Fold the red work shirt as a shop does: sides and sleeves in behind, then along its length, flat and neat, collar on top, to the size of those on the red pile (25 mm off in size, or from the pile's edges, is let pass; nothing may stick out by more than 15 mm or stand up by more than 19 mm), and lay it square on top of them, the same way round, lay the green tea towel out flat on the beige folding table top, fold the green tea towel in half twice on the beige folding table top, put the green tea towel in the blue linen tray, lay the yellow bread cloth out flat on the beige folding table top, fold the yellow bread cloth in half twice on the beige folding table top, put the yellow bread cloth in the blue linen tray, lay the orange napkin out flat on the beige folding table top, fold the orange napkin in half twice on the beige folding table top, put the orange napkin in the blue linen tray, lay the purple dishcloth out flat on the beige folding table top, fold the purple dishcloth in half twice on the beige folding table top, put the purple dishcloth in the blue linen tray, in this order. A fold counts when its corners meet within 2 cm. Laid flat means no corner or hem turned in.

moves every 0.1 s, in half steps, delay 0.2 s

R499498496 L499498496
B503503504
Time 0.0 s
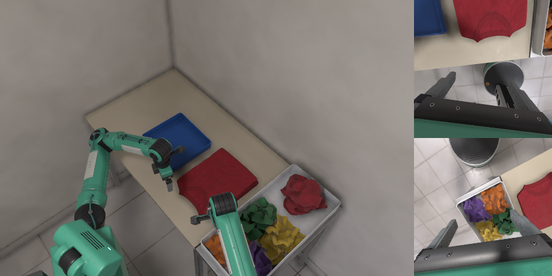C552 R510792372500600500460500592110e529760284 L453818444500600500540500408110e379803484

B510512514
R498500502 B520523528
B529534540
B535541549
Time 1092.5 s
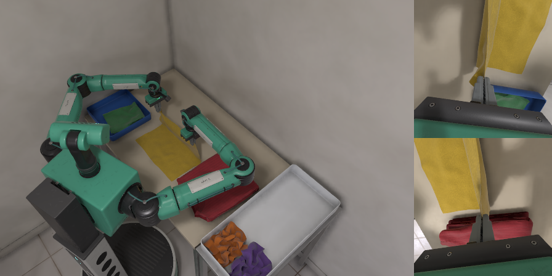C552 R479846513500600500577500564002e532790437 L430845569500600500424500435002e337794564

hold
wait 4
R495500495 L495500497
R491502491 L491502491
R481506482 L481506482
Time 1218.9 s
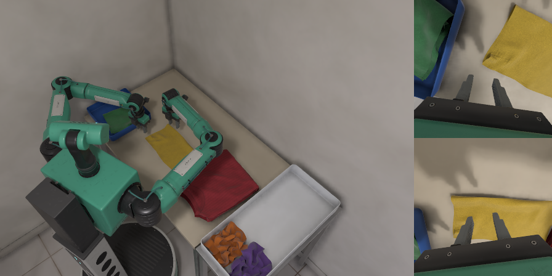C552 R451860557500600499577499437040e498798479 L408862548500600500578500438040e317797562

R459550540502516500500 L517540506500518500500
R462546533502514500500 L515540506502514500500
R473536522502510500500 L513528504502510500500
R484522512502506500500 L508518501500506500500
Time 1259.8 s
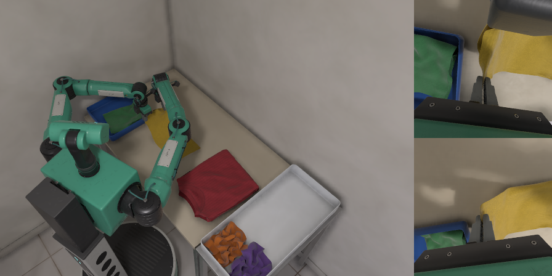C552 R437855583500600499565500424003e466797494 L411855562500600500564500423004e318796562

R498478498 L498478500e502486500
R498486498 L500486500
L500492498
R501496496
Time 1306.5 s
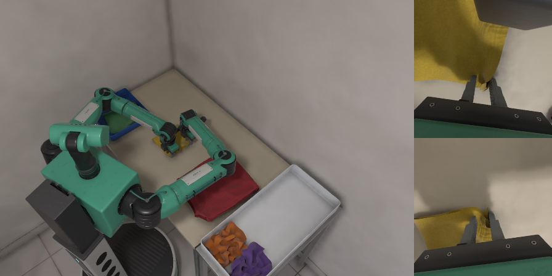C552 R471883544496600504565505424025e516812461 L446883522496600506565507424026e366811558

R496518501500500502495 L493514505500500502495
R496516503 L493514505500500502500
R494516503500500500495 L491514505500500502494
R495518505502500502500 L491516505500500502500
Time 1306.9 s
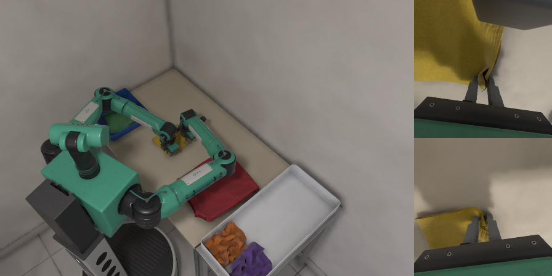C552 R471883545495600506565507424017e516813461 L446883523495600507564509424019e366811558

R496516503502502502496 L491516505500500502494
R496516503502502502500 L490514503
R496516503500500502496 L490516503498500500496
R497516505500500500500 L490516503
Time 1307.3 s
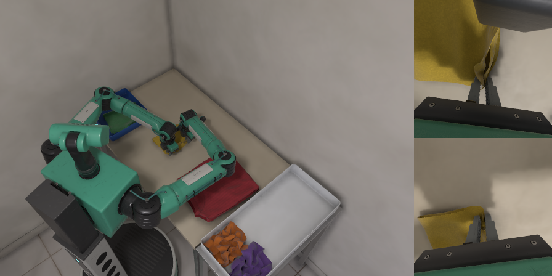C552 R470883546494600507564509424011e516813461 L445882524494600508564510424011e366810558

R497516505 L490516503
L492516503
hold
hold
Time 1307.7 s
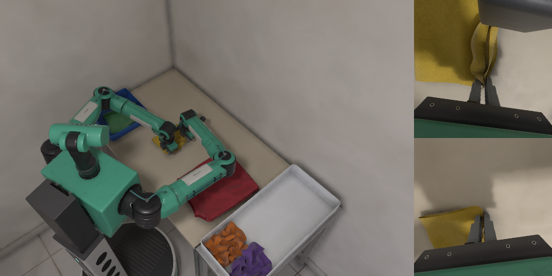C552 R469883546493599508564510424006e516813461 L445882525495600507564509424009e365810558

hold
L494514501
R500518500
L494516501
R500516500
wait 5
R500518500
hold
R500516500 L494514501
hold
L494516501
hold
hold
R500518500
hold
hold
R500516500
hold
hold
hold
L494514501
R500518500
L494516501
R500516500
hold
hold
hold
R500518500
hold
R500516500
L494514501
hold
L494516501
R500518500
hold
R500516500
hold
hold
hold
R500518500
hold
R500516500
L494514501
hold
L494516501
hold
hold
R500514500 L494512501
R500508502 L494508501
R498498502 L494500501
R498486502 L494490501
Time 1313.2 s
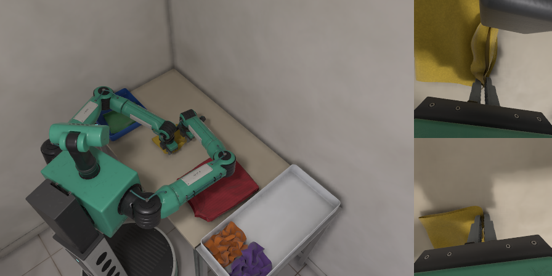C552 R469883546493599508564510424006e516813461 L445882525494600507564509424008e365810559

R496474503500500498495 L492480501
R496464501497500496500 L492470501498500498495
R494462501495500495500 L494466501495500497500
R494462503493500493500 L494466503493500495500
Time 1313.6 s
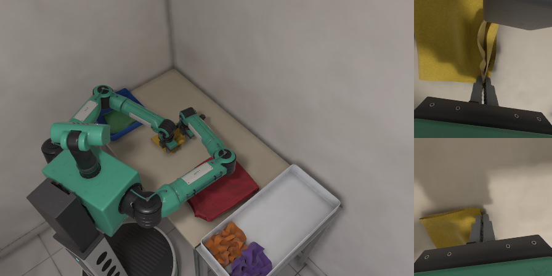C552 R469880547494600507564509424003e516812462 L444879526494600507564509424005e364809559

R495468505491500493500 L495470505491500495500
R495472505493502493500 L495472505493500495500
R494480503495500495500 L496480503495500497500
R498488500497500496500 L498488500497500496500
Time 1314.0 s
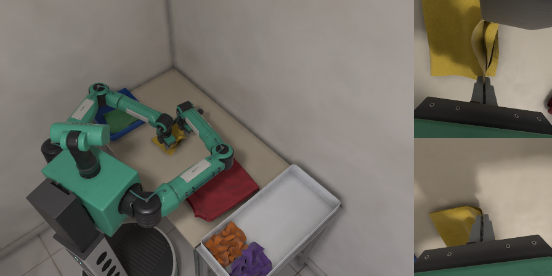C552 R468872549499600501564502423003e512806466 L443872527498600501564502423003e358806561

R500494498 L500494498498500498500
hold
hold
hold
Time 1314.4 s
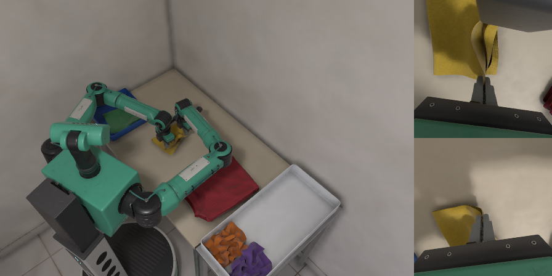C552 R468870549500600500564500423003e512805467 L443870527499600499564500423003e357805561

L498500498
hold
R500500498 L497502496
hold
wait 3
